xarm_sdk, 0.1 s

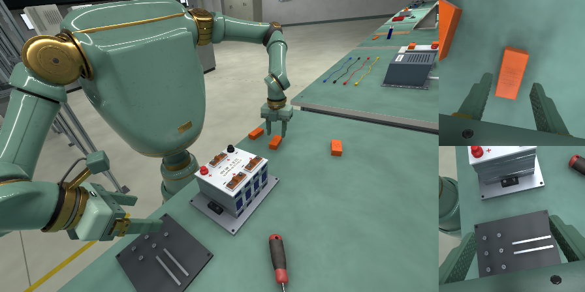R 362 -289 196, 0 62 -79, 100 0 0, 90. L 344 287 60, 0 0 -100, 99 16 0, 49. Base. Camera 680 -335 504, -61 55 -57, 73 66 -15
right.set_servo_cartesian([361.5, -289.3, 196.5, 179.9, -38.0, 90.3])
right.set_gripper_position(697)
left.set_servo_cartesian([343.8, 287.1, 59.5, 180.0, -0.1, 99.5])
left.set_gripper_position(375)
base.move(0.0, 0.0, 0.0)

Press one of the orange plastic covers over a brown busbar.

right.set_servo_cartesian([361.2, -289.2, 196.8, 179.9, -38.0, 90.3])
left.set_servo_cartesian([343.2, 287.3, 45.2, 179.9, 0.0, 99.5])
